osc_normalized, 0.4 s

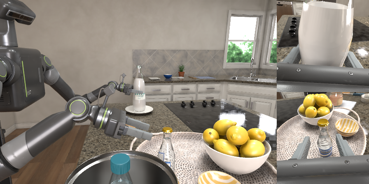R 616 -412 1083, 94 -8 -34, -9 -100 1, 57. L 720 283 1063, 95 -25 -17, -26 -97 0, 80. Camera 519 -894 1308, 15 97 -21, 99 -15 0

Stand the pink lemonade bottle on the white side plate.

[-0.003, -0.001, 0.001, 0.000, 0.000, 0.000, -0.04, 0.001, -0.002, -0.015, 0.005, 0.001, -0.001, -0.27]
